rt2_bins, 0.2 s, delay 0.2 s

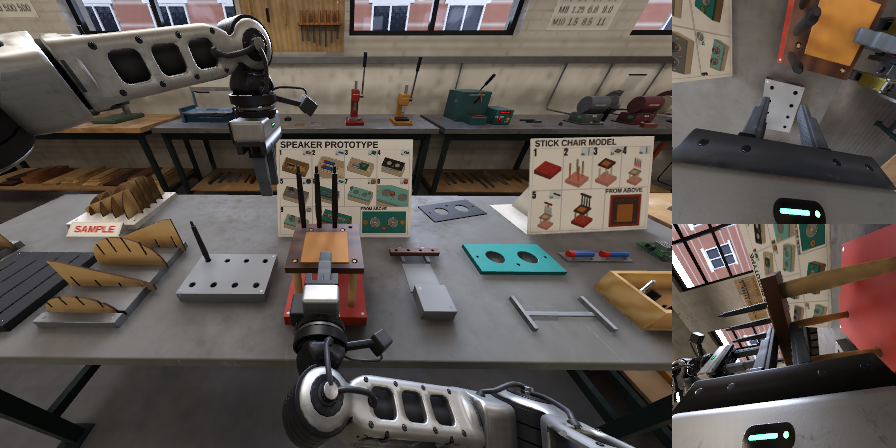R 421 19 993, 100 -1 1, 1 0 -100, 18. L 527 128 1102, 0 0 -100, -100 0 0, 40. Base. Head 0 35. Camera 128 0 1286, 82 0 -57, 0 -100 0

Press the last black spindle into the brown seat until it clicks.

0 128 128 128 128 128 128 254 132 160 124 128 128 128 169 128 128 128 128 128
